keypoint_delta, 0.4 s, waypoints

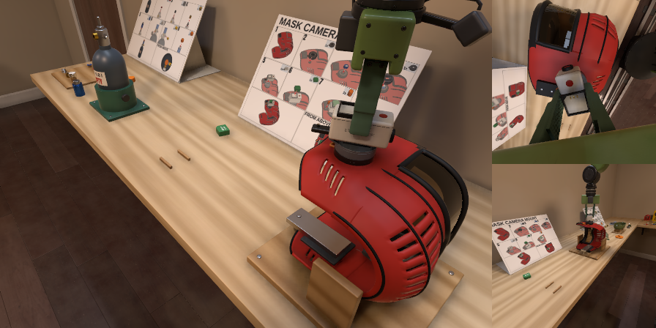R 146 204 365, 0 100 0, -34 0 -94, 35. Camera 462, 0 59 81, 100 -1 0

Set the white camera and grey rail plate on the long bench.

R501496499497500491503500509
